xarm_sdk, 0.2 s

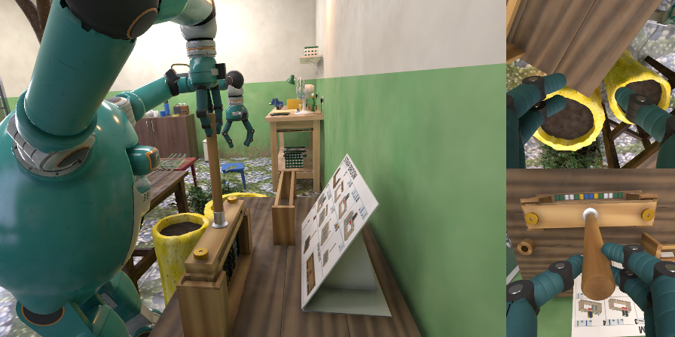R 331 -165 414, 2 2 -100, 34 94 2, 13, tips 0 -13 145, 12 18 146, -12 16 146. L 464 304 284, 0 -1 -100, -99 -16 0, 45, tips 0 32 145, 12 -30 147, -12 -31 147. Base. Camera 290 -819 504, 19 94 -28, 98 -21 -6
right.set_servo_cartesian([330.9, -164.9, 414.4, 178.7, 0.7, 160.1])
right.set_gripper_position(85)
right.move_thumb(0.0, -13.0, 144.7)
right.move_index(11.5, 17.8, 145.9)
right.move_middle(-11.5, 15.8, 145.9)
left.set_servo_cartesian([464.2, 304.3, 283.7, -179.9, -0.4, -80.5])
left.set_gripper_position(305)
left.move_thumb(0.0, 31.7, 145.4)
left.move_index(11.5, -30.5, 146.8)
left.move_middle(-11.5, -31.0, 146.7)
base.move(0.0, 0.0, 0.0)

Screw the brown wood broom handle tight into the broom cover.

right.set_servo_cartesian([328.7, -165.0, 413.4, 178.7, 0.7, 145.1])
right.set_gripper_position(0)
right.move_thumb(0.0, 10.8, 131.8)
right.move_index(11.5, -1.6, 138.6)
right.move_middle(-11.5, -4.1, 138.2)
left.set_servo_cartesian([464.3, 304.1, 283.4, -180.0, -0.4, -80.5])
left.set_gripper_position(306)
left.move_thumb(0.0, 32.1, 145.3)
left.move_index(11.5, -31.2, 146.7)
